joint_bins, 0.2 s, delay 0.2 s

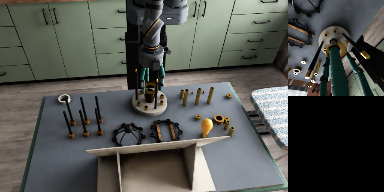R joints -51 75 44 124 -3 13 -13, 437 -1 122, 0 0 -100, -26 -97 0, 77. Torso joints 880. Base. Camera 1279 -61 863, -72 3 -69, 3 100 1

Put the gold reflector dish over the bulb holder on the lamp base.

128 128 128 128 128 128 128 142 128 128 128 128
